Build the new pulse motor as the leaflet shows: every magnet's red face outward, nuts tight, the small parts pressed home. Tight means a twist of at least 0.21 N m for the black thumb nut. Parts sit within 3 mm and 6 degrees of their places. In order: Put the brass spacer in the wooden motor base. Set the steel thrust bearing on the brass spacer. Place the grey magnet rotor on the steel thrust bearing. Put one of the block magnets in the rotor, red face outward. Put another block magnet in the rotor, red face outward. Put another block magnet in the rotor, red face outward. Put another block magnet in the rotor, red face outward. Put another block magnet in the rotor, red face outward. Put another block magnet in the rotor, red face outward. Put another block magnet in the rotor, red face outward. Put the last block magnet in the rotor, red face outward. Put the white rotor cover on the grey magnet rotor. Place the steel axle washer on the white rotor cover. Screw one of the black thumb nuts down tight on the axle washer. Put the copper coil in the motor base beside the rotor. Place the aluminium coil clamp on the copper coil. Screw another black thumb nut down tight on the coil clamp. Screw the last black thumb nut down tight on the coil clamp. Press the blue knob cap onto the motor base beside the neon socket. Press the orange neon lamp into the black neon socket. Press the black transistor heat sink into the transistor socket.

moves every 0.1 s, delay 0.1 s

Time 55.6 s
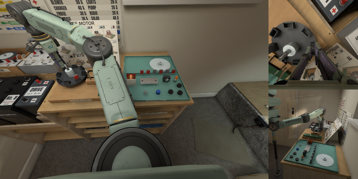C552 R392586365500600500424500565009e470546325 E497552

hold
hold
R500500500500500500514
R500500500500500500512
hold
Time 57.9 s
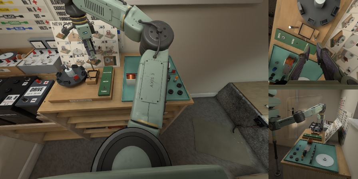C552 R446570368500600501453499588021e518535324 E497552

R562520501499512500500e553510484
R562522501499512499500e549511482
R560522503499512499500e544511480
R560520504499512500500e541511478
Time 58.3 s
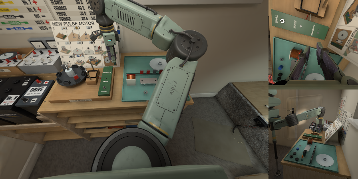C552 R473579369500600501470499595021e541539317 E497552

R562518504500512500500e539511476
R558518504500511500500e534512477
R555520504499511499500e529511478
R545517503499509499500e521509483
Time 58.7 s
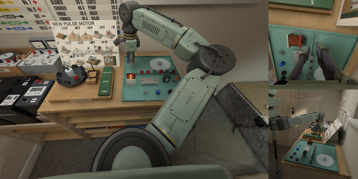C552 R499587371499600500487500599021e558544307 E497552

R534512502500506499500e516507486
R521507501500504500500e510504491
R512504501500503500500
R508502501
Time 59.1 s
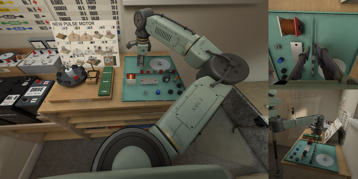C552 R512592371499600500496500600021e566547301 E497552

R505501501500501499500
hold
R500500500
hold
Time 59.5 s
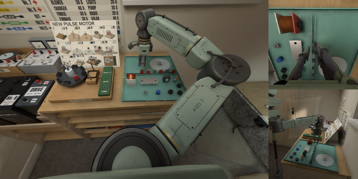C552 R514593372500600500497500600021e567548300 E497552

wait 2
R500505500
R501511500
R501517500
R500520500
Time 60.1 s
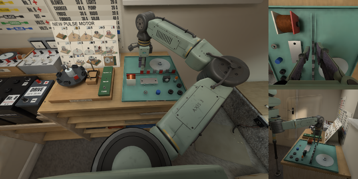C552 R514596372500600500497500600021e567549300 E497552

R499518500
R500513499
R500506498
R500502499
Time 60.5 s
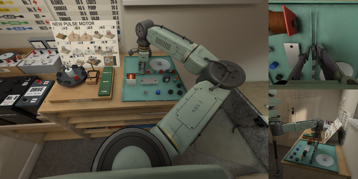C552 R514603371500600500497500600021e568553300 E497552

hold
R500500501500499500479
hold
hold
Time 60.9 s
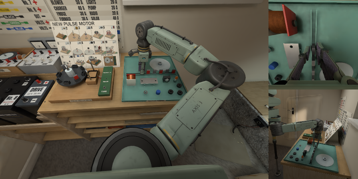C552 R514603371500600500496500600018e568553300 E497552

hold
hold
hold
hold
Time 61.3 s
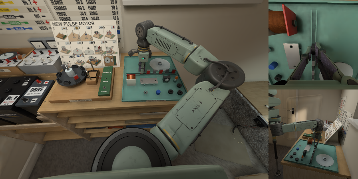C552 R514603371500600500496500600009e568553300 E497552

hold
hold
hold
R500493499e500493497
R500484500
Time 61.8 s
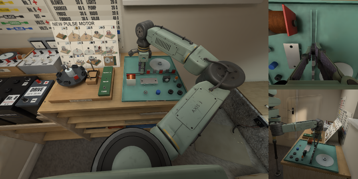C552 R514603371500600500496500600009e568553300 E497552

R499469501
R496459502500497500500
R485461502500489500500
R472469499500480500500e483486512
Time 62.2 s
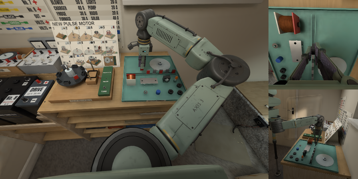C552 R513591372500600500495500600009e566547301 E497552

R457477498500471500500e477489518
R447481497500464500500e471492524
R442484497500462500500e467496527
R441483497500461500500e464496526
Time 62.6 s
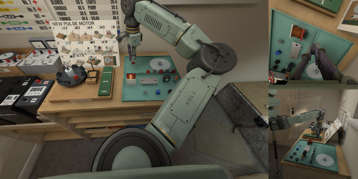C552 R496579371500600500455500589009e556542308 E497552

R441482497500460500500e460495525
R444481497500461500500e458496523
R442483498500460501500e455496521
R441486499500460501500e451496519
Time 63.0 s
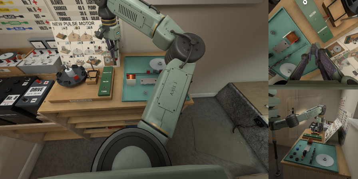C552 R470571370500600500412501548009e539541320 E497552

R438486498500460500500e445496517
R439489497501461500500e446497513
R438498497501459501500e446502511
R442509497501461501500e452507508
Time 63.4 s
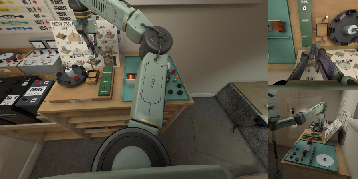C552 R444565369500600499401500489009e515539327 E497552

R454521497501466500500e465511506
R467528498501471500500
R477526499500477501500
R484520500500484501500
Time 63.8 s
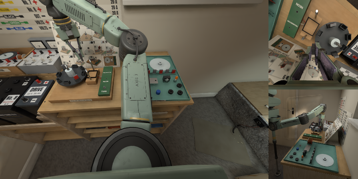C552 R423573367501600500420501440009e498543330 E497552

R490513500500489501500
R493509500500493500500
R496505500500496500500
R498503500501497500500
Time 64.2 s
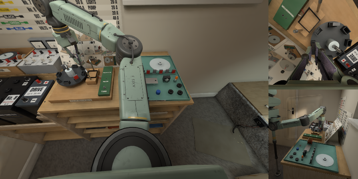C552 R417579367500600500432500426009e495548331 E497552

R500501500
hold
R500500500
hold
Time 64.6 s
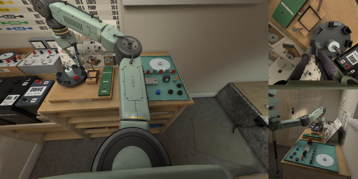C552 R417580367500600500434500424009e495548331 E497552

hold
R501505500
R502510499
R502513499e506502501
R502512500e506498500
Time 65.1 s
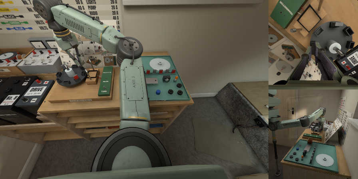C552 R417583367500600501435501424009e496549332 E497552

R501509501e505497499
R500507501e503497499
R500504501e502498499
hold
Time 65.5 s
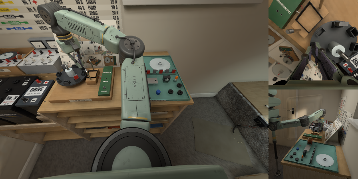C552 R418587367500600500434500424009e498548331 E497552

hold
R500500500500500500514
R500500500500500500512
hold
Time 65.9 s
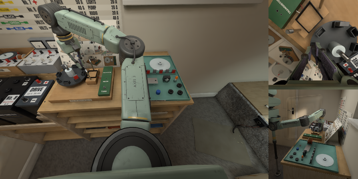C552 R418587367500600500434500424013e498548331 E497552

hold
hold
hold
R500494500
R500485499
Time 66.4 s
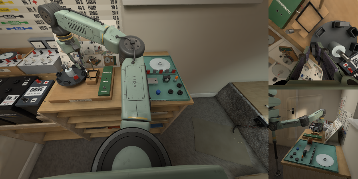C552 R418587367500600500434500424021e498548331 E497552

R502473499
R507465500500498500500
R521468501500495500500e512482494
R536476501500492500500
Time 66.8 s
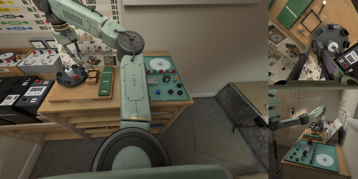C552 R420575367500600500436500423021e497544330 E497552

R549488502500490500500
R557498503499489500500
R561507504499489499500e553508494
R561512503499489499500e554502487
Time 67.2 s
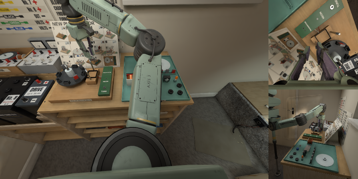C552 R442571368500600500449500414021e514542328 E497552

R559514501499489500500e553499482
R559515500500488500500e551506482
R559515501500488499500e546511482
R557514504499489499500e541502477
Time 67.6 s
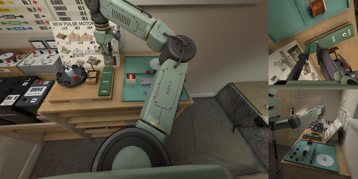C552 R468577369500600501465501406021e537544321 E497552

R556515505499489500500e537501476
R557516504500489500500e535508478
R557519504500488499500e534510476
R556519504500488499500e529503475
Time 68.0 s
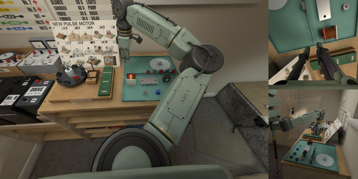C552 R493584371500600501481500402021e555546311 E497552

R553518503500490500500e526505476
R552516502500491500500e523510479
R541512502500492500500e517509484
R530508502500494499500
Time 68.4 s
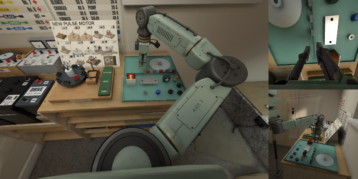C552 R516591372499600500496500400021e567549301 E497552

R518504501500496499500
R512502501
R508501500500499500500
R506501499
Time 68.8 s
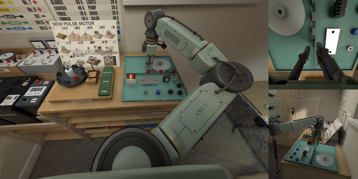C552 R524593372500600500502500400021e570552297 E497552

hold
hold
hold
hold
hold
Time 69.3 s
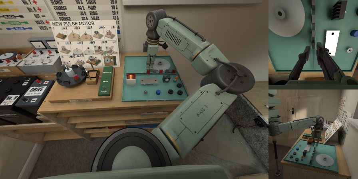C552 R525593372500600500502500400021e571552297 E497552

R500504500500499500500
R500510499
R500517498
R499521499500499500500
R499518500
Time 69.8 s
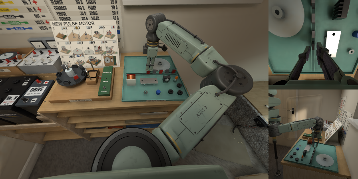C552 R525597372500600500503500400021e572555296 E497552

R500512500e501502499
R500506500e500500500
hold
hold
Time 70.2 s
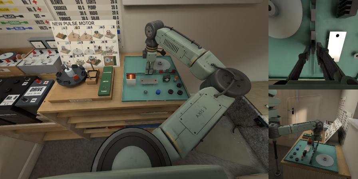C552 R525603372500600500504500400021e572557296 E497552

R500500500500500500479
hold
hold
hold
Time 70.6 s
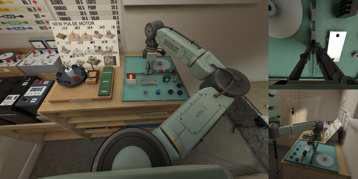C552 R525603372500600500504500400011e572557296 E497552

hold
hold
hold
hold
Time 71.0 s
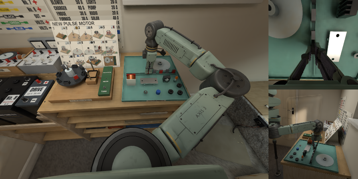C552 R525603372500600500504500400009e572557296 E497552

hold
hold
R500492500
R499482500
R498468500
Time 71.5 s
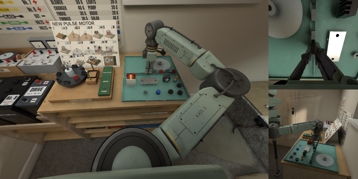C552 R525602372500600500504500400009e572557296 E497552

R494458499e491476503
R478459493e488474505
R461467487e485479509
R449476485e482483513
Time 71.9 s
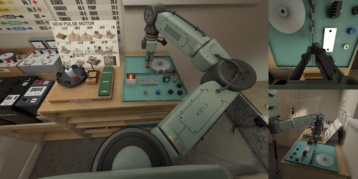C552 R520586370500600500504500400009e569548298 E497552

R445482483e480485515
R444484482e478485516
R444485482500499500500e476485516
R443486482e472484517
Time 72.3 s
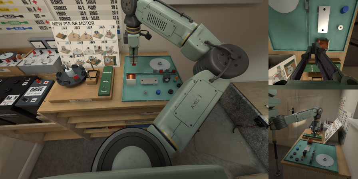C552 R497577363501600500504500400009e560541304 E497552

R442487483e469486518
R441486484e466486518
R444486485500499501500e464486516
R443486483e461485515
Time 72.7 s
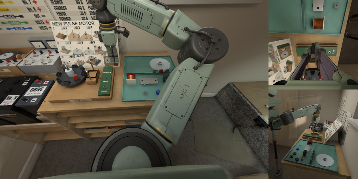C552 R472571356501600500505500400009e546534311 E497552

R442487482e458494518
R440488481e454501521
R441493482e452499517
R441500482500499501500e453496511
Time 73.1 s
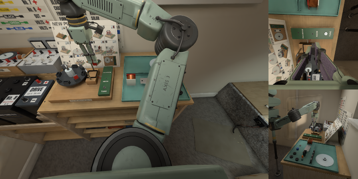C552 R446565348501600500506500400009e528531319 E497552

R443508482e455498508
R446517484500499501500e457503508
R451523486e460513511
R461524489e467521512
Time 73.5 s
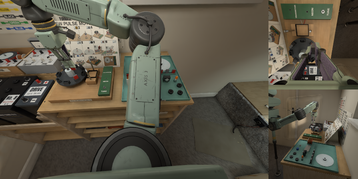C552 R422568340501600500507500400009e507530324 E497552

R474521492e478517508
R485516494
R491513496
R496509498
